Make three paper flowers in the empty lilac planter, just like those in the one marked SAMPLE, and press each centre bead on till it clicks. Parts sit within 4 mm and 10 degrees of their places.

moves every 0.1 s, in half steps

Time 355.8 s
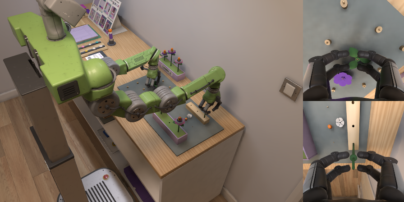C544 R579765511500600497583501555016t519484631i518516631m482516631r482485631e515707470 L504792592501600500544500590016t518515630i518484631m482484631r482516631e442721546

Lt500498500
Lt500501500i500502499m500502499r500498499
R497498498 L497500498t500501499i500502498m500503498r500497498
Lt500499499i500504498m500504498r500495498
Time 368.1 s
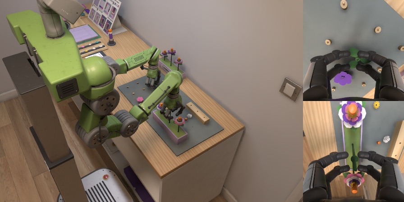C544 R528760497504600500583497555021t519481630i518518631m482518630r482482630e471723447 L504792592501600500544500590014t518516630i518486630m482485631r482514631e442719546

Rt500498500i500503500
hold
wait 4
R500484497
R502464494
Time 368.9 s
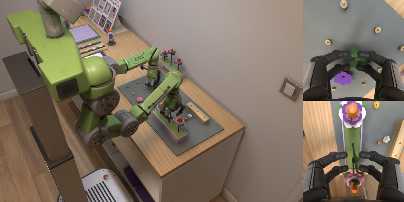C544 R528759497504600500583497555024t519480630i518520631m482520630r482480630e472722447 L504792592501600500544500590014t518516630i518486630m482485631r482514631e442719546

R507444483
R514438471
R529446450
R545460431
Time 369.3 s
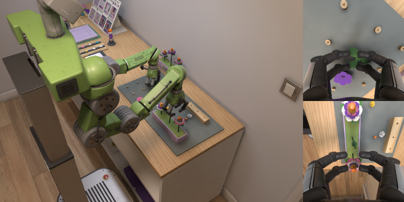C544 R531748491504600500583497555024t519480630i518520631m482520630r482480630e473715446 L504792592501600500544500590014t518516630i518486630m482485631r482514631e442719546

R552476419
R554486413
R552494412498498499500e525500483
R551494413498494499500
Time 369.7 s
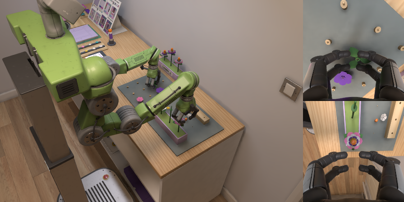C544 R542745474503600500583497556024t519480630i518520631m482520630r482480630e477712442 L504792592501600500544500590014t518516630i518486630m482485631r482514631e442720546

R548498414497486500500
R549500412497476500500
R548508411497470500500
R546510410498470499500
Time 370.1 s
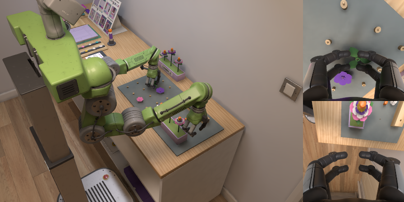C544 R553745456502600500574498567024t519480630i518520631m482520630r482480630e482710438 L504792592501600500544500590014t518516630i518486630m482485631r482514631e442720546

R546512410497470498500
R543512410497470498500
R544512413498470499500
R544512413497470500500
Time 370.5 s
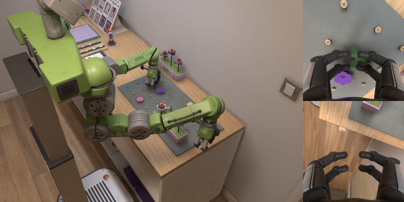C544 R562748437503600500558499582024t519480630i518520631m482520630r482480630e489709433 L504792592501600500544500590014t518516630i518486630m482485631r482514631e442720546

R545512411497470500500e543484472
R545512414498470499500
R542512422498470499500
R536512430498468499500
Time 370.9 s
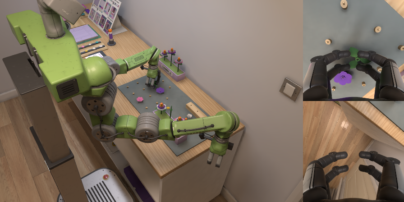C544 R572751419501600500539500592024t519480630i518520631m482520630r482480630e498706427 L504792592501600500544500590014t518516630i518486630m482485631r482514631e442720546

R530506445498468499500
R522504459498472499500
R510500480497482498500
R500498493
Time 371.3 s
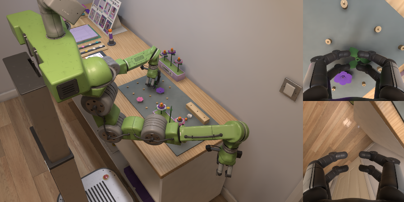C544 R578752410501600499521501598024t519480630i518520631m482520630r482480630e503704423 L504792592501600500544500590014t518516630i518486630m482485631r482514631e442720546

hold
hold
hold
hold
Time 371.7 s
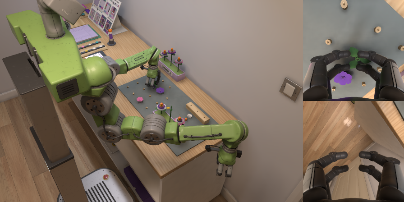C544 R577752410502600498520501598024t519480630i518520631m482520630r482480630e503704423 L504792592501600500544500590014t518516630i518486630m482485631r482514631e442720546

R498498503
R498498503
hold
hold
L497496500
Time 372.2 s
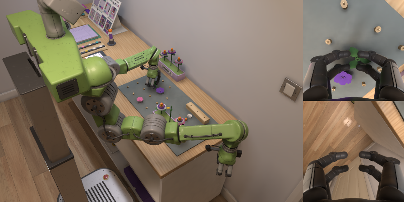C544 R578752410502600498520501598024t519480630i518520631m482520630r482480630e503704423 L504792592501600500544500590014t518516630i518486630m482485631r482514631e442720546

L497492500
L497488500
L497484500
L497476498
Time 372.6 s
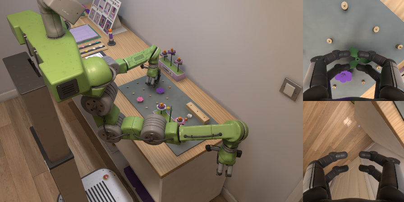C544 R578752410502600498520501598024t519480630i518520631m482520630r482480630e503704423 L504790592501600500544500590014t518516630i518486630m482485631r482514631e442719546

L497466498
L499452494
L501440491
L505432479
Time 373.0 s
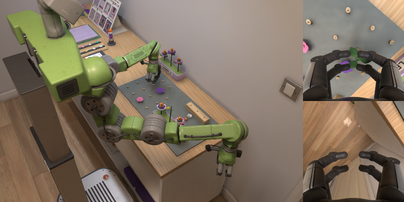C544 R578752410502600498520501598024t519480630i518520631m482520630r482480630e503704423 L504779591501600500544499590014t518516630i518486630m482485631r482514631e441717545

L509426467
L512426459
L513428458
L513432455
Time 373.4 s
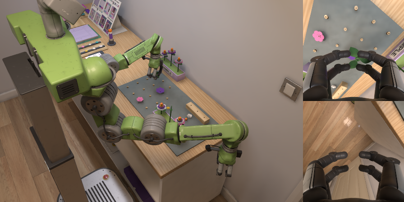C544 R578752410502600498520501598024t519480630i518520631m482520630r482480630e503704423 L507764583501600501544499590014t518516630i518486630m482485631r482514631e442713542

L515434452
L516442445
L514452436
L513462428
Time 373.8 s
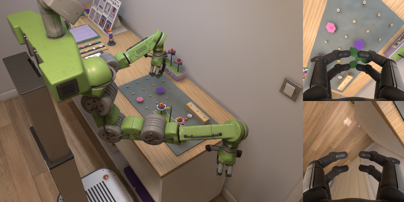C544 R578752410502600498520501598024t519480630i518520631m482520630r482480630e503704423 L511753571501600501544499590014t518516630i518486630m482485631r482514631e443708537

L513470425
L512474422499498502500
L513476421
L514476419
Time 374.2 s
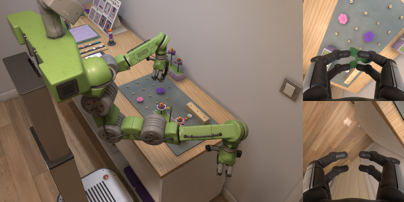C544 R578752410502600498520501598024t519480630i518520631m482520630r482480630e503704423 L514748554501600501543499590014t518516630i518486630m482485631r482514631e444706530

L516476420
L513478421
L513478421
L512480419
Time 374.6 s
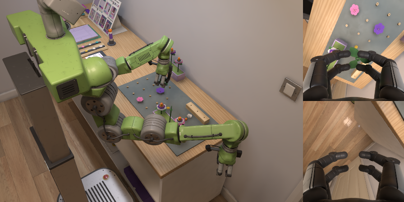C544 R578752410502600498520501598024t519480630i518520631m482520630r482480630e503704423 L518744538500600500543499590014t518516630i518486630m482485631r482514631e445704523

L514482419
L516486420
L515490422
L516494423
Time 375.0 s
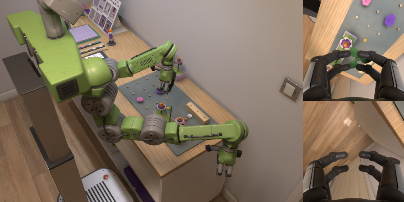C544 R578752410502600498520501598024t519480630i518520631m482520630r482480630e503704423 L521741521500600500543499590014t518516630i518486630m482485631r482514631e448702517

L516500423
L516502423500498497500
L514506423
L511506427
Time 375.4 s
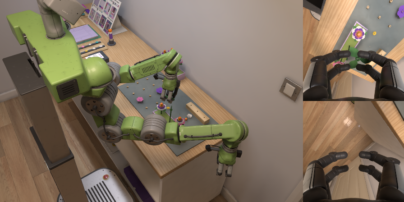C544 R578752410502600498520501598024t519480630i518520631m482520630r482480630e503704423 L525742505501600501542499591014t518516630i518486630m482485631r482514631e451703510

L513506435
L508516459
L503522482
L498520496
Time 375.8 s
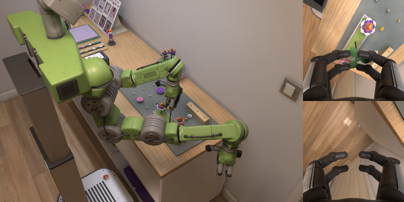C544 R578752410502600498520501598024t519480630i518520631m482520630r482480630e503704423 L527746498501600501542499591014t518516630i518486630m482485631r482514631e454706506

L496510502
L496506502
hold
hold
